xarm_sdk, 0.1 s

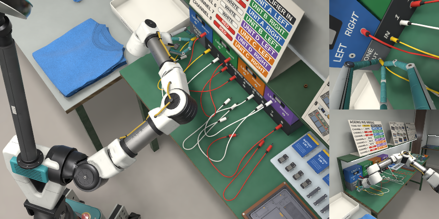R 817 -330 35, 64 -45 -62, -51 36 -78, 13, tips 0 -25 200, 7 2 198, -7 2 198. Base. Camera -341 -786 1829, 41 22 -89, 33 -94 -9
arm.set_servo_cartesian([817.4, -329.9, 35.0, -128.7, -0.2, -125.2])
arm.set_gripper_position(64)
arm.move_thumb(0.0, -24.6, 199.7)
arm.move_index(6.9, 1.6, 197.6)
arm.move_middle(-7.1, 1.5, 197.6)
base.move(0.0, 0.0, 0.0)

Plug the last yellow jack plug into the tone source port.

arm.set_servo_cartesian([826.6, -335.6, 37.4, -128.6, -0.2, -125.2])
arm.set_gripper_position(78)
arm.move_index(-9.8, -2.1, 191.0)
arm.move_middle(9.4, -2.3, 191.1)
base.move(0.0, -0.1, 0.0)
